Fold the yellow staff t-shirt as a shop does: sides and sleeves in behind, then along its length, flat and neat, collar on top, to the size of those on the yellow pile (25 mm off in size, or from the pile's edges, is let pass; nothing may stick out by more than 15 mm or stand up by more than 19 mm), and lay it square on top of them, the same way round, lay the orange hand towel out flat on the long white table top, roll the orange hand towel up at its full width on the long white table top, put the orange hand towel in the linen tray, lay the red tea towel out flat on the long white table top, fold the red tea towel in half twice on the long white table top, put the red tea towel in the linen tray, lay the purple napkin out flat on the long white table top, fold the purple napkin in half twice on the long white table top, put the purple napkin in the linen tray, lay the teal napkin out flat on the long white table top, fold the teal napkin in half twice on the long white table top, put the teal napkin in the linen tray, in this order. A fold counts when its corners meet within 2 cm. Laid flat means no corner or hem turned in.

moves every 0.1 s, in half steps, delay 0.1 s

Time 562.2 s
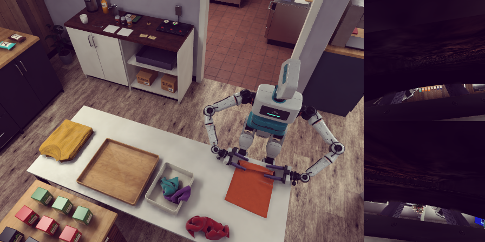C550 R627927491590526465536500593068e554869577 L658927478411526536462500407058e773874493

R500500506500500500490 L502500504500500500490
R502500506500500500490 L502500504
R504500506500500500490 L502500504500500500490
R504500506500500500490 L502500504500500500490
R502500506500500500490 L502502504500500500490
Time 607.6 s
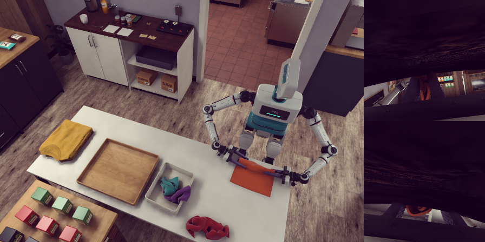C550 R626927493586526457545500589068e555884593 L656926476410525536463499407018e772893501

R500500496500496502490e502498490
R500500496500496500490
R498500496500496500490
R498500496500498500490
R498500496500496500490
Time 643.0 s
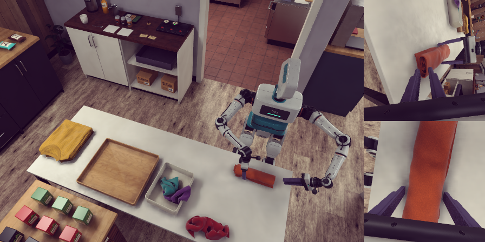C550 R621930477516598494467499406103e575870547 L682913451422555530452417527021e770846489

hold
R500496500 L500500500500500502505
R498482500500502500504 L498498500494498504500
R498464502 L494496502486496508503
R498454502 L494494504484498510500
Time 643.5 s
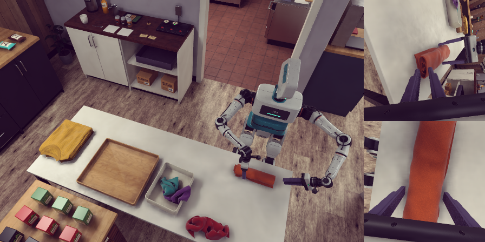C550 R621926477516598493466499406103e575868547 L682913451420554527454417531022e772846490

R498454502 L494496502484498510504
R496456500500502500500 L494498502484496510500
R496458500 L494496502484496510503
R498456500502502500500 L494494502484498510500
R498456500502502500500 L494494502484498510500
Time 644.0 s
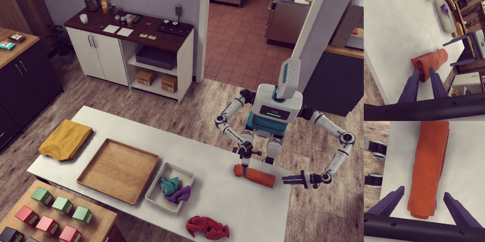C550 R620914477516598493465500406107e575863546 L680911452414549517462418543027e779848493

R496458500500502500500 L494494504484496510500
R498460500500502500505 L494494504484496510504
R498476500 L492494504480496510500
R500492500 L492494502478492510500
L490494504476492510500
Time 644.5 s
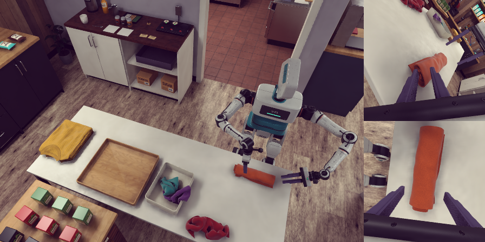C550 R619906477516599494464500407112e575859545 L678910453409542504467423555031e786851498

R500500500500500500497 L490492504476492510505
L490492504476492512500
L490492504476490512503
L488490506474488508500
L484490506470486507504
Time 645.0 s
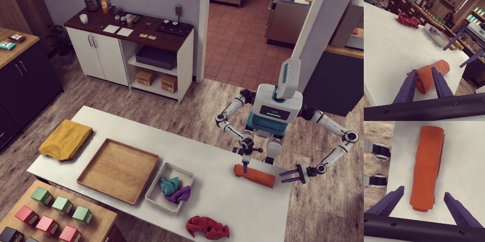C550 R619906477516599494464500407109e575859545 L675908455406532487468435569039e793857504

L484488506468484509500
L486490506470482507503
L490492504476484502500
L490492504480486500500
L488494506482488498504
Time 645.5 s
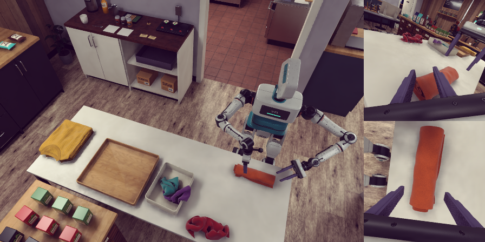C550 R619906477516598494464500407109e575859545 L671906457409523466459453578046e797869510

L488494506482488496500
L490492502480486498504
L490492502482484496500e491574530
L490492502484482492503e484564520
Re496494502 L486492504484482488500e478552510
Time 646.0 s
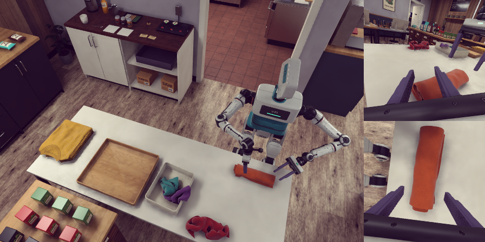C550 R619906477516599494464500407109e575859545 L668904458415521451447468578057e795886517

L486492504484482488504e474546504
L488492504486482486500e472536496
L488494504490484484504
L488494504492488482500
L488496506494488480503
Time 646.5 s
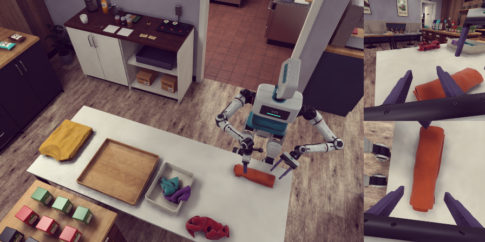C550 R619906477516599494464500407109e575858545 L665903459427525436432487572065e787894515

L488496506496490478500
L488498504498492476504
L488498504500494474500
L490498504502496474504
L490498504504498472500
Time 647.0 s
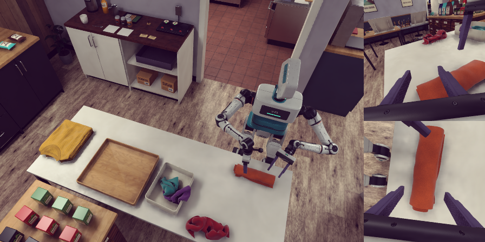C550 R619906477516599494464500407109e575858545 L661902461439539430426505567076e775896505

L490500504506502472503
L490500504506504472500
L492502504507504470504
L492502504509508470500
L492502502509512470503
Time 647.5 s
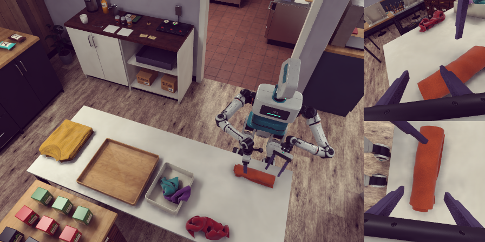C550 R619906477516599494464500407109e575858545 L659902462450558436433521571083e762891495

L494502502511516470500
L492500504511516470503
L494500504512516474500
L494502504512518480500
L494502502510518482500
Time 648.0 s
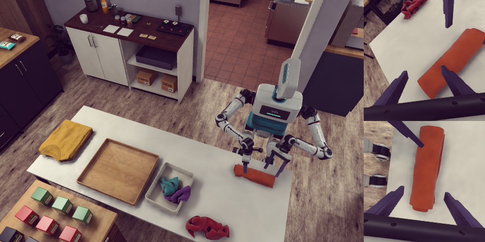C550 R619906477516599494464500407109e575858545 L657902463458576450451528583089e753882489

L494502500510518482505
L496502502510518482500
L496502502510518482500
L496502502510520484500
L496504502512522484505
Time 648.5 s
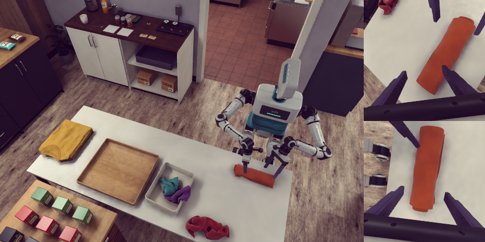C550 R619906477516599494464500407109e575858545 L656903463465587464472527592094e748877486

L496504500512524486500
L496504500510524486500
L496502502510524486500
L496502504512526484504
L494502502512528486500
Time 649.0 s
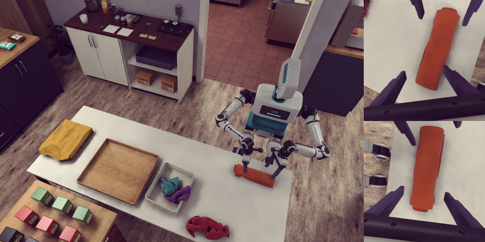C550 R619906477516599494464500407109e575858545 L655903464471594482499518598103e741872484

L496504500512528488503
L496504502512528490500
L496504502512530490500
L496504500512530490500
L496504502512530490500
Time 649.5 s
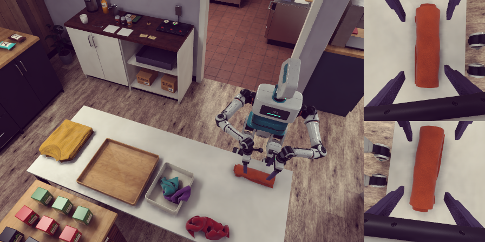C550 R619906477516599494464500407109e575858545 L654904464480598501528505596106e733868483

L496502502508522494500
L500500500502508498505
hold
hold
hold
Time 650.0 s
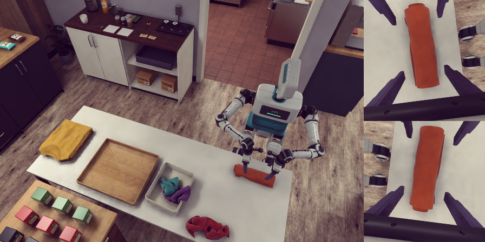C550 R619906477516599494464500407109e575858545 L654904464483598506537501593107e730867483

L498500500500500500504
L500500500500500500497
L500500500
hold
hold
R514510494498500496504 L526494500494500500492e540478493
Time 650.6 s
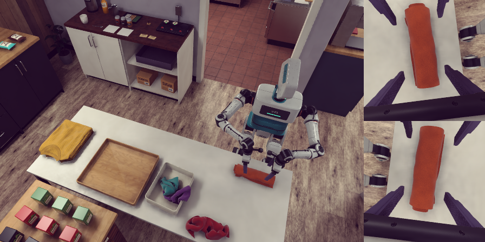C550 R619906477516599494464500407109e575858545 L654904464483598506537501593108e730867483

R528520490496500490500 L554488499488498500484e570478493
R534522487496500488500 L568482497486498502500e578492499
R534520487496500490503 L564482499486500504492e574500505
R532522487496500490500 L564482499486500502500
R532524487496500490500 L564484499486498502492
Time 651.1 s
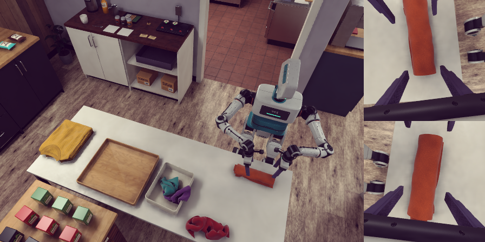C550 R627911474524597491464500407113e576863544 L669901464480598494536513592084e750864483

R532524487496500488500 L564484497486498502500
R532522487494500488500 L562482497488498500494
R522520492496500492504 L554486505490500496500
R512520496498500494500 L546492513494500494493
R508520496498500494500 L542492513496498492500e532480509
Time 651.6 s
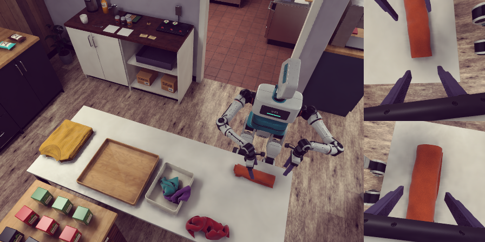C550 R634917471533594487464500407112e577869544 L685897464480596482535524590063e765863487

R506520498498500494500 L540490513496498492494e532468509
R506518498498500494497 L540490515496500492500e530476511
R506520498498500496500 L542492515496500492494e526486512
R506520496496500496500 L542492513496498492500e530480513
R506522498498500494500 L538492513496498492500e530476513
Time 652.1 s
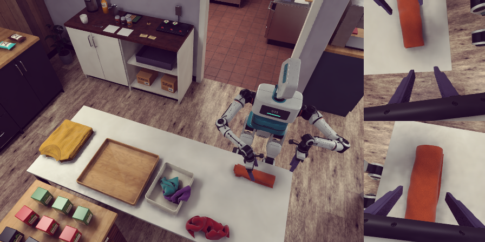C550 R636923470537592485464500407114e577873546 L696894468487596477536526590051e774857490

R506518496 L522494508
R504524498 L508500504
R502526498
R502524500
R500514500
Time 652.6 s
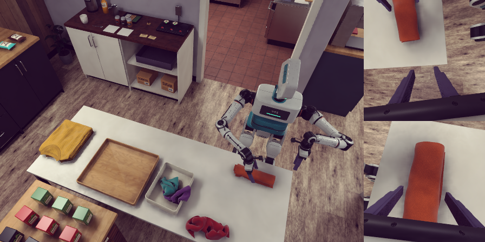C550 R637929470540591485464500407113e578877547 L700893469490596475536527589051e776855492

hold
hold
R500500502500500500487
hold
hold
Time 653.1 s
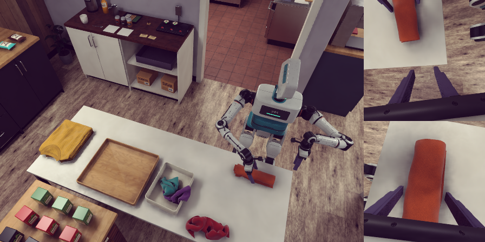C550 R637930470540591484464500407113e578877547 L700893469490596475536527589051e776855492

hold
hold
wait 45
R502500500500500500490
R502500500500500500490
R500500500500500500490
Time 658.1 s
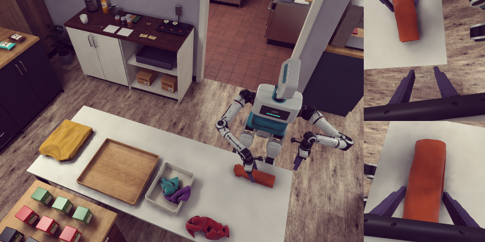C550 R638930470540591485464500407100e578877547 L700893469490596475536527589051e776855491

hold
R500500500500500500495
hold
hold
hold
R500500500500500500490
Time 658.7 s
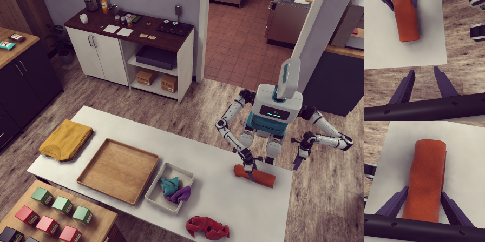C550 R637930470539591484464500407086e578877547 L700893469490596475536527589051e776855491

R500500500500500500490
R500500502500500500497
hold
hold
hold
